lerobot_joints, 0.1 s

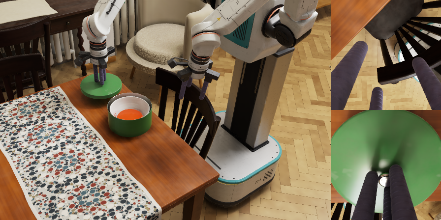R joints 131 5 15 82 -2 -61 -12, 688 -170 74, 0 0 -100, 72 -69 0, 20. L joints 161 14 10 118 3 -51 -4, 512 187 162, 0 -17 -99, -49 -86 14, 70. Torso joints 630. Camera 1237 976 937, -48 -61 -63, -81 59 4
{"right_j1.pos": 130.8, "right_j2.pos": 4.5, "right_j3.pos": 15.2, "right_j4.pos": 81.7, "right_j5.pos": -2.5, "right_j6.pos": -60.5, "right_j7.pos": -11.6, "right_grip.pos": 17, "left_j1.pos": 161.0, "left_j2.pos": 14.4, "left_j3.pos": 10.0, "left_j4.pos": 118.4, "left_j5.pos": 3.1, "left_j6.pos": -51.1, "left_j7.pos": -3.7, "left_grip.pos": 60, "t1.pos": 630.0}

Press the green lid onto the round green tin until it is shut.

{"right_j1.pos": 131.0, "right_j2.pos": 4.6, "right_j3.pos": 15.2, "right_j4.pos": 81.4, "right_j5.pos": -2.2, "right_j6.pos": -61.3, "right_j7.pos": -11.5, "right_grip.pos": 0, "left_j1.pos": 161.0, "left_j2.pos": 14.4, "left_j3.pos": 10.0, "left_j4.pos": 118.4, "left_j5.pos": 3.1, "left_j6.pos": -51.1, "left_j7.pos": -3.7, "left_grip.pos": 60, "t1.pos": 630.0}
